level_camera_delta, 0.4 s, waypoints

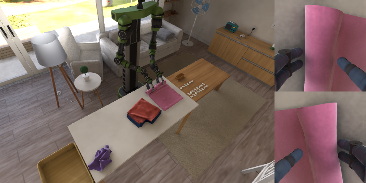R 241 1323 1220, 29 88 -37, -53 47 71, 58, tips 0 -38 145, 12 37 146, -12 37 147. L 374 1323 1340, 29 88 -36, 55 -47 -69, 57, tips 0 38 146, 12 -37 147, -12 -36 147. Base. Camera 2140, 4 75 66, 100 -5 0

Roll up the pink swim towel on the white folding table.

R500500500500500500489t500507500i500493500m500493500 L500500500500500500488t500493500i500507500m500507500 B500500500
